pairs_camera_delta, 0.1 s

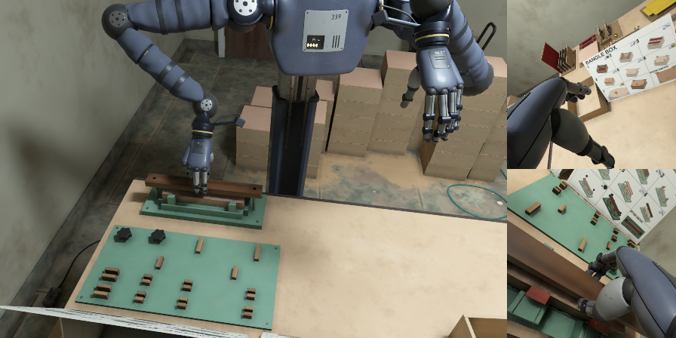R -144 42 1193, -4 77 63, -15 62 -77, 34, tips 15 24 124, 24 72 125, 6 73 126, -10 43 56, -22 42 51. L 323 -99 812, -3 76 65, -14 -65 75, 96, tips 15 12 123, 21 -106 124, 4 -106 125, -13 -107 122, -28 -104 102. Base. Camera 902, 3 -76 -65

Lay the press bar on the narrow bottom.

R: position x=+0 y=+2 z=+3 grip=-15 thumb thumb_x=+4 thumb_y=+31 thumb_z=-11 index index_x=-2 index_y=-16 index_z=-4 middle middle_x=-1 middle_y=-15 middle_z=-5 ring ring_x=+0 ring_y=-1 ring_z=+0 little little_x=+1 little_y=+0 little_z=+0 | L: position x=+0 y=+0 z=+0 | base forward=+0 left=+0 turn_left=+0.0
